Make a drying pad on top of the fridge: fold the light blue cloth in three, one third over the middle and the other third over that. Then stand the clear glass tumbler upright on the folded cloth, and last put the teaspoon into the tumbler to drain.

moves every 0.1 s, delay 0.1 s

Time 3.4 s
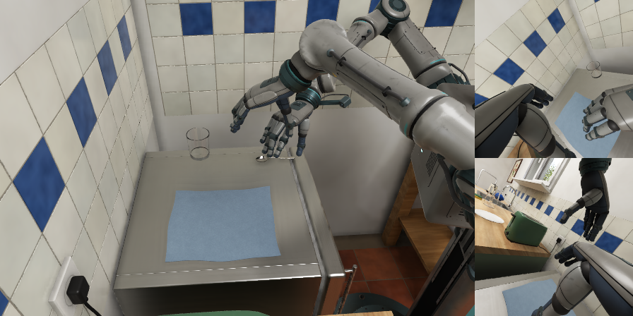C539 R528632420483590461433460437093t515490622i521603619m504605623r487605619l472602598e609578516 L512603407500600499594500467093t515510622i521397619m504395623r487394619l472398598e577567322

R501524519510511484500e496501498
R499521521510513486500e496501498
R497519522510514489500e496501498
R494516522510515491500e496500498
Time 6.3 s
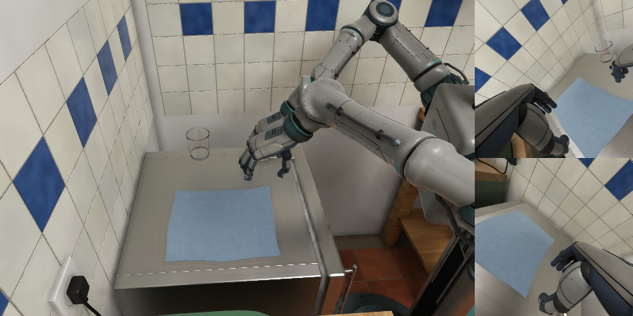C539 R517654448500600500400500497055t515513622i521582623m504582623r488582620l472583606e599579510 L514630399500600500599500484054t515487622i521418623m504418623r488418620l472417606e576573316

R497507493501500500500t500507499i500496500m500498500r500499500 L502535490500494500500t500492499i500505500m500503500
R497506494t501522495i500489499m500494499 L502535489500493500500t501479496i500511499m500506499
R497506494t500504499i500498500m500499500 L503536489500493500500t499500500i500499500m500499500
R497509494t500494501i500504500m500502500l500498501e492506497 L503536491500494500500t500506501l500502501
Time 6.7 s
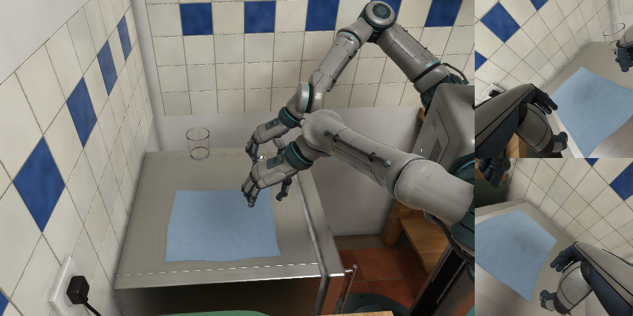C539 R516657445500600501400500497042t515521621i521576623m504579623r488581620l472582606e596579507 L514646394500600500600500494040t515479621i521425623m504422623r488419620l472418606e574577314

R498514495 L502538492500495500500
R498522497i500504500m500502500l500499500 L501540494500496500500m500499500l500501500
R499529498l500501500 L501539496500497500500t500502500l500499500
R500527498 L500532497
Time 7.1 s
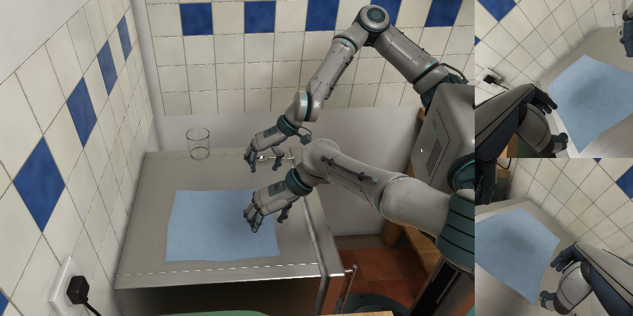C539 R515663443500600501400500497049t515516622i521580623m504580623r488581620l472581607e592582505 L515662391500600500600500502049t515484622i521420623m504420623r488419620l472419607e570581315

R500519499 L500521499
R500510500 L500510500
hold
hold
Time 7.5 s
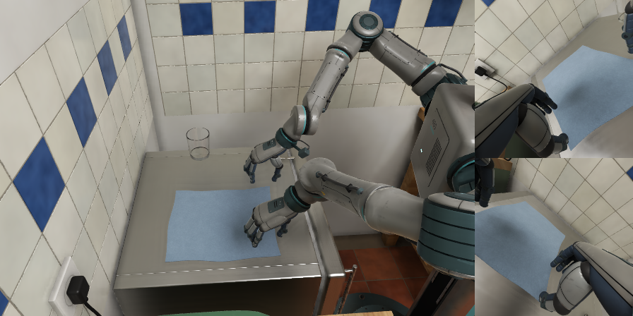C539 R515672442500600501400500497050t515515622i521580623m504580623r488581620l472582606e589585504 L515672390500600501600500503050t515485622i521420623m504420623r488419620l472418606e567583317

R500502500 L501501500
R499509500 L501509500
R498516501500499499500 L503517501499500500500
R498522501 L503523501
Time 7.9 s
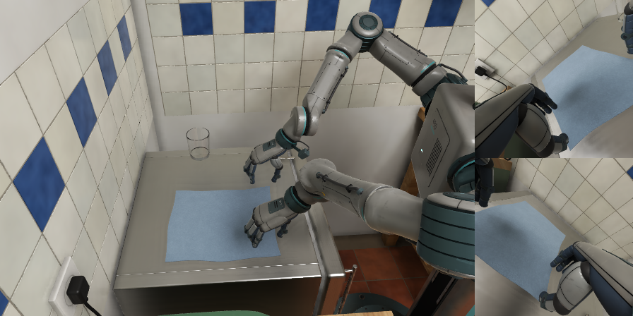C539 R515674442500600501400500497050t515515622i521580623m504580623r488581620l472582606e588586504 L516674390500600501600500503050t515485622i521420623m504420623r488419620l472418606e566584318

R497525501499498500500 L504525501
R498521501 L503521500
R500515500 L502515500
R500508500 L500508500
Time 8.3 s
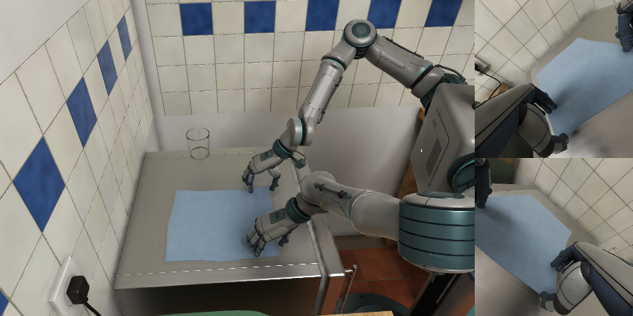C539 R514684443501600500400501495050t515515622i521580623m504580623r488581620l472582606e585592503 L517684390500600500600500503050t515485622i521420623m504420623r488419620l472418606e561587321

R500504500 L500504500
L500503500
hold
hold
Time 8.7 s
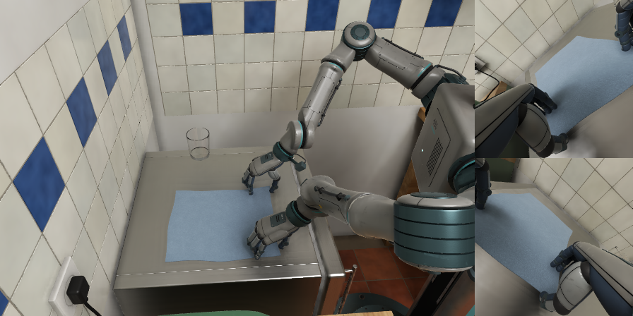C539 R513685442500600500400500495050t515515622i521580623m504580623r488581620l472582606e585592503 L517685390500600500600500503050t515485622i521420623m504420623r488419620l472418606e561587322

Rm500501501
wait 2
R501503500t500505500i500495500m500496501r500495500l500495501 Lt500495500i500505500m500504500r500505500l500505501
hold
R500503500i500495500m500495500r500495500l500495501 Li500505500m500504500r500505500l500505501
Ri500495500m500494500r500495500l500495501 Li500505500m500504500r500505500l500505501
Ri500495500m500494500r500494500l500494500 Li500505500m500504500r500505500l500506500
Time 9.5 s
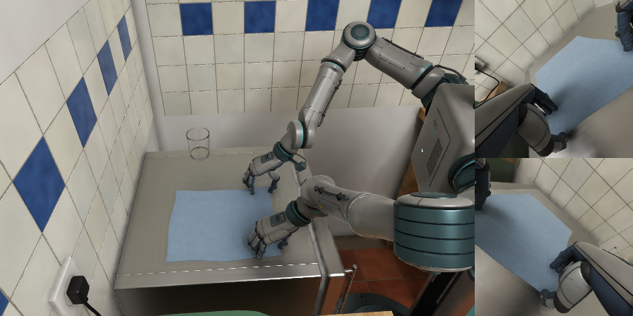C539 R513685442499600500400499495042t515519622i521575623m504577623r488575620l472577607e585592503 L517685391500600500600500503043t515482622i521425623m504423622r488424620l472423607e561587322

Rt500503500i500495500r500494500l500495500 Lt500502500i500505500m500504500r500506500
Rt500504500i500495500m500495500r500494500l500495500 Li500505500m500504500r500506500l500505500
Rt500505500i500495500m500495500r500494500l500493500 Li500505500m500504500r500506500l500507500
Rt500505500i500495500m500495500r500494500 Li500505500r500506500
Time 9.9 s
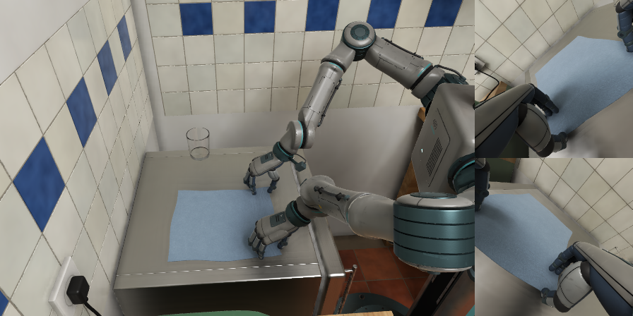C539 R513685442499600500400499495034t515522622i521569623m504572623r488568620l472570608e585592503 L517685391500600500600500503039t515483622i521432623m504427622r488431620l472430608e561587322

Rt500506500i500494500m500495500r500494500l501494500 Li500505500m500504501r500506500l501506500
Rt500506499i500494499m500495500r500494500l501495500 Li500505499r500506500l501504500
Rt500506499i500494499m500496500r500494500l500496500 Li500505499m500504500r500506500l500504500
Rt500506499m500496500r500494500l500496500 Li500504499m500505500r500506500l500504500
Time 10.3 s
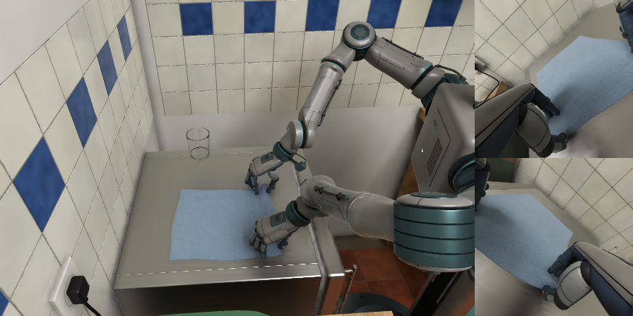C539 R514685442500600500400500495020t515528622i521561622m504565622r488560620l473562608e585592503 L517685391499600500600501503034t515484622i521439622m504431623r488439620l473438608e561587322

Rt500504500m500496501r500494500l500496500 Li500501500m500505500r500506500l500504500
Rt500504501r500494500l500496500 Lr500506500l500504500
Rt500504500i500497499m500496500r500494500l500495499 Lm500504500r500506500l500504500
Rt500505500m500496500r500494500l500495499 Li500501500m500504500r500506500l500505499
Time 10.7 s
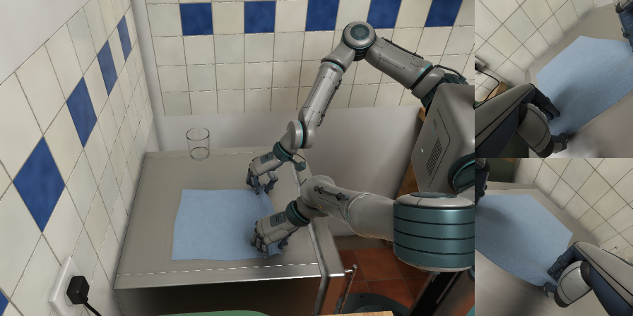C539 R513685442500600500400500495013t516532622i521559622m504561623r488553620l472558608e585592503 L517685391499600500600501503031t515484622i521440622m504436622r488446620l472442608e561587322

Rt499506500i500499500m500495500r500495500 Li500497500r500506500l500505499
Ri500502501l500499500 Lm500504500l500504499
Rt499505500m500496501 Ll500501500
Rt500506499i500497499m500496500 Li500498500m500503500l500503500
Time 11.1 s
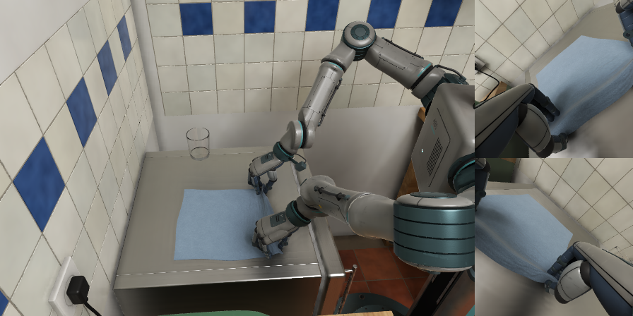C539 R514685442500600500400500495006t515537622i521559622m504555623r488548620l472554607e585592503 L517685391500600500600500503030t515484622i521437623m504440622r488452620l472447607e561587322

Rt500506500m500496500l500496499 Li500498500m500503500
Rt500506500m500495500 Lm500503500
Rt500503499i500502500 Li500498501m500503501
Rt500501499i500502501m500498500 Li500498500m500503500
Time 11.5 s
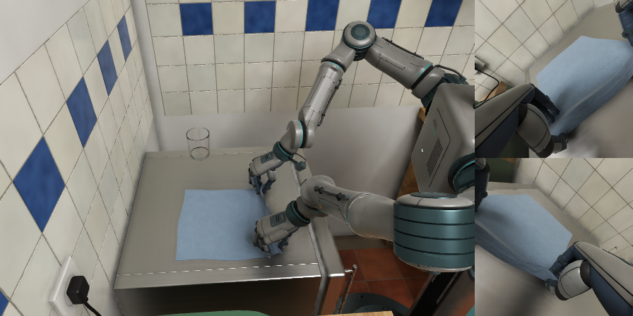C539 R514684442500600500400500495001t515539623i521558622m504552624r488548620l472550606e585592503 L517685391500600500600500503030t515484622i521435623m504444622r488453620l472450606e561587322

R500503501m500499499 Lm500503500
Rt501505498i500506501m500498499r500504500l500502501 L500504499m500504501
Rt502518493i499498499m501494497l500504501
R500503501t504530485i499490496m501490495 L500503499m500504501
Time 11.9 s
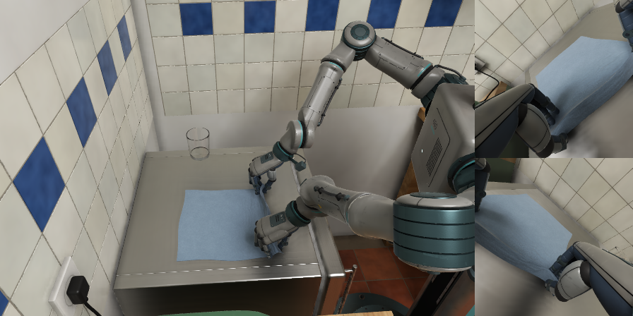C539 R514684442500600500400500495004t515538623i521562623m504552623r488549620l472551606e585592503 L517685391500600500600500503028t515484622i521434623m504449622r488453620l472450606e561587322

Rt506537478i499483494m501487493 Lt500499500i500501499r500498500
Rt504533480m501487494 Lt501485498i500511498m500501499r500496500l500497501
Lt503471493i499518496m500504497
Lt504463486i499522493m501508495r500499500l500498500
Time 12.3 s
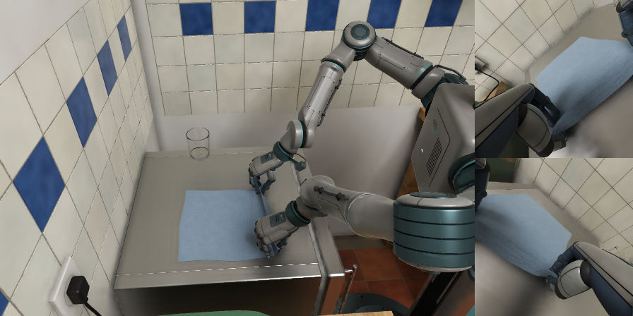C539 R514685442500600500400500495000t517545621i520559622m504550623r488552620l472554607e585592503 L517685390500600500600500503009t516472620i521443622m504453621r488450620l472448607e561587322

Lt503470487i499519493m501510496r500503500l500502499
R500503501l500499500 Lt503475489i499515493
L500502500t503474489i499516493
L500503500t503471487i497518492
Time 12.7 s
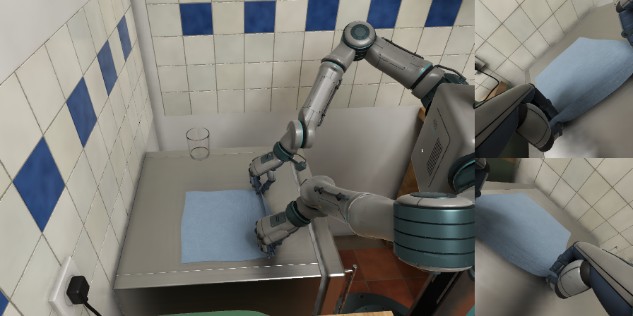C539 R514685442500600500400500495000t517545621i520559622m503549623r488552620l472554607e585592503 L517685390500600500600500503000t517465619i522450620m504454622r488452620l472450606e561587322

Lt503471486
hold
L499504499
hold
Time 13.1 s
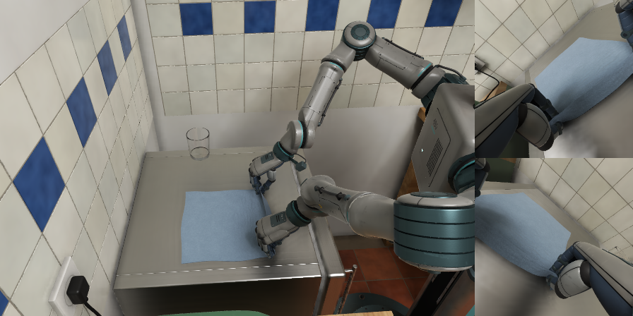C539 R514685442500600500400500495000t517545621i520559622m503549623r488552620l472553607e585592503 L518685391500600500600500503000t516464619i522450620m504454622r488452620l472450606e561587322

hold
R505498501 L504499500
R508493501 L508493500
R505484501500500498500 L505484500500500498500
R498478500501500496500 L499478500500500496500t503471486
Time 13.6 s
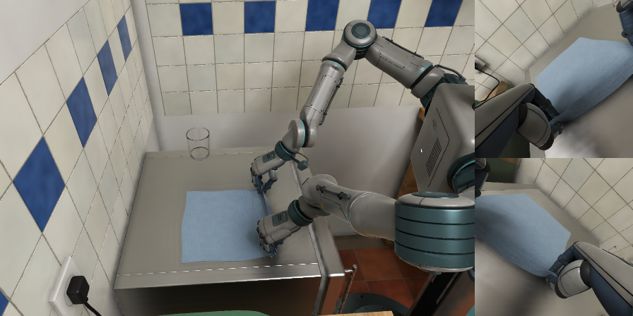C539 R516683443501600500400501495000t517546621i520560622m503549623r488552620l472553607e587589504 L519683390501600500600499503000t517464619i522449620m504453623r488452620l472450606e563585320

R488478499501500492500 L488479499501500492500
R479483499501500488500 L478484497501500488500i497519491
R472491498501500487500 L472491497501500487500
R470497498501500487500 L470496498501501487500t503472485
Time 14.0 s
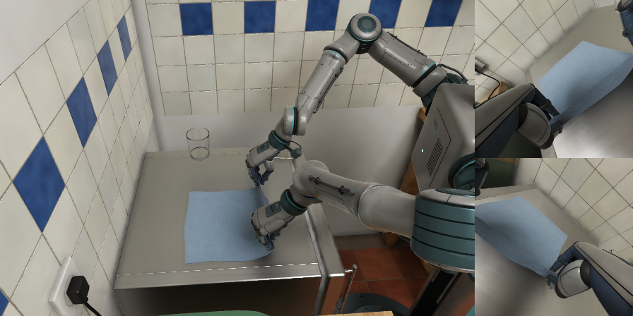C539 R512675442511599501401512495000t517546621i520560622m503549623r488552620l472553607e585586500 L515676390511599500599489503000t517463620i522449620m504452623r488452620l472450606e565583319

R472503498501500488500e479522480 L471502498501501488500
R473507498501500489500 L472507498501500489500
R478510498500500491500 L477510498501500492500
R483509498500500495500 L483509498501500495500
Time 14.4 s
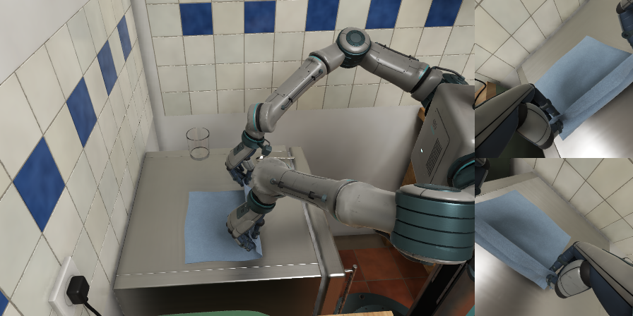C539 R500675442530595502405530495000t517546621i520560622m503549623r488552620l472553607e576594491 L503676389529596501596471503000t517463620i522449620m504452623r488452620l472450606e560586324

R491505499500500498500 L491505499
L498501500500500499500
L501500500
hold
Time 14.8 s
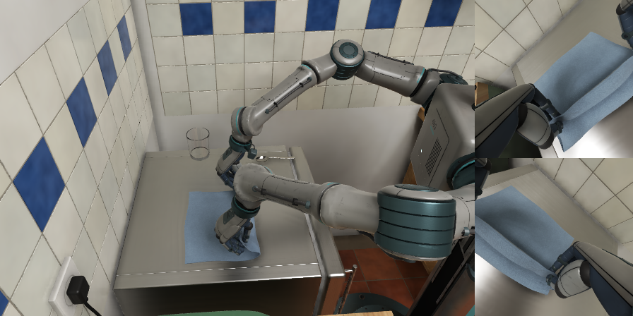C539 R496677441535594502407535495000t517546621i520560622m503549623r488552620l472553607e573599486 L499678389534594502594466502000t517463620i522449620m504452623r488452620l472450606e557588327

hold
hold
R499500501
R499500501
